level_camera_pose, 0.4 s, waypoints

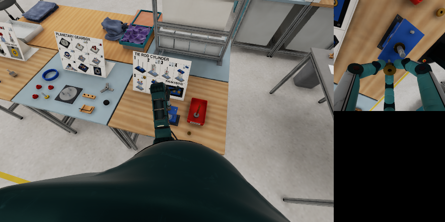R -25 740 471, 0 100 0, -18 0 -98, 20, tips 0 -17 152, 16 9 152, -16 9 152. Base. Camera 1720, 0 87 50, 100 0 0
R494685368500600500482500402020t500500500i500500500m500500500 B500500500

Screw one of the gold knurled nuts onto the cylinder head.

R493687368500600500484500401005t500513493i485491491m516488490
